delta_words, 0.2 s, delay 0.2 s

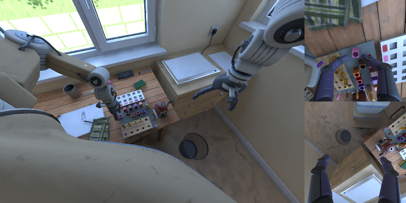R 255 367 229, 0 100 0, -93 0 37, 126, tips 0 -74 146, 0 74 147. L -215 600 282, 0 100 0, -11 0 99, 29, tips 0 23 146, 0 -22 147. Base. Camera 665, 0 84 54, 100 0 0

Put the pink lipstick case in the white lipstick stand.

R right 0 tipaway 0 L down 4 near 1 tipaway 0 open 1t500500500i500499501 B500500500
